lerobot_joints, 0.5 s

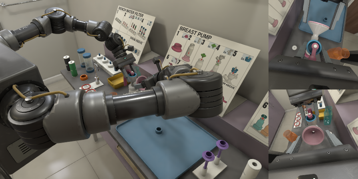R joints 93 42 -114 95 -14 25 -107, 586 -116 169, 11 84 -53, 99 -13 0, 82. L joints 96 13 -109 76 -36 28 -110, 599 -32 156, -7 -63 -77, -99 11 0, 42. Torso joints 771. Base. Camera -8 -644 710, 57 57 -59, 68 -74 -6
{"right_j1.pos": 93.1, "right_j2.pos": 42.1, "right_j3.pos": -113.5, "right_j4.pos": 95.3, "right_j5.pos": -14.3, "right_j6.pos": 25.1, "right_j7.pos": -107.0, "right_grip.pos": 75, "left_j1.pos": 96.0, "left_j2.pos": 13.1, "left_j3.pos": -109.5, "left_j4.pos": 75.9, "left_j5.pos": -36.3, "left_j6.pos": 28.4, "left_j7.pos": -110.2, "left_grip.pos": 38, "t1.pos": 771.2, "forward.pos": 0.0, "left.pos": 0.0, "turn_left.pos": 0.0}

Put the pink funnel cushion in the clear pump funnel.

{"right_j1.pos": 93.5, "right_j2.pos": 42.7, "right_j3.pos": -113.5, "right_j4.pos": 95.6, "right_j5.pos": -14.6, "right_j6.pos": 25.4, "right_j7.pos": -107.0, "right_grip.pos": 75, "left_j1.pos": 95.8, "left_j2.pos": 13.2, "left_j3.pos": -109.4, "left_j4.pos": 75.9, "left_j5.pos": -36.1, "left_j6.pos": 28.4, "left_j7.pos": -110.2, "left_grip.pos": 27, "t1.pos": 771.3, "forward.pos": 0.0, "left.pos": 0.0, "turn_left.pos": 0.0}
